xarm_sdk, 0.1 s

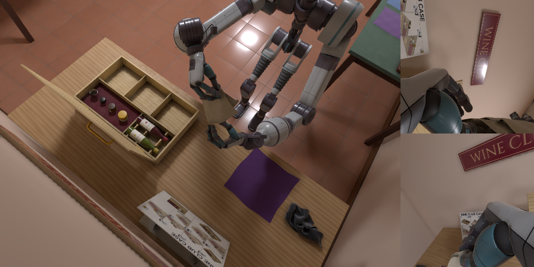R 820 -42 1352, -9 78 -62, 99 12 0, 0, tips 19 44 154, 30 60 154, 6 61 154. L 850 3 1192, -2 -80 60, -100 3 0, 22, tips 22 -38 153, 30 -80 154, 6 -81 154. Base. Camera 1327 168 2197, -37 -18 -91, -59 81 8
right.set_servo_cartesian([820.1, -41.9, 1352.0, -179.7, -51.9, 96.4])
right.set_gripper_position(0)
right.move_thumb(19.2, 44.1, 153.8)
right.move_index(30.0, 60.4, 154.2)
right.move_middle(5.8, 60.6, 154.0)
left.set_servo_cartesian([850.0, 3.0, 1191.9, 0.0, -53.1, 88.4])
left.set_gripper_position(157)
left.move_thumb(21.8, -38.1, 152.8)
left.move_index(29.7, -79.8, 154.1)
left.move_middle(6.0, -81.1, 154.1)
base.move(0.0, 0.0, 0.0)

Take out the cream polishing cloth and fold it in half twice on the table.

right.set_servo_cartesian([820.1, -41.8, 1351.9, -179.7, -52.0, 96.4])
right.move_thumb(22.4, 61.9, 148.5)
right.move_index(29.2, 52.4, 151.1)
right.move_middle(6.6, 56.6, 152.4)
left.set_servo_cartesian([855.0, 3.0, 1191.8, 0.1, -53.2, 88.4])
left.set_gripper_position(126)
left.move_thumb(21.8, -43.1, 151.8)
left.move_index(29.7, -76.8, 154.0)
left.move_middle(6.0, -79.1, 154.1)
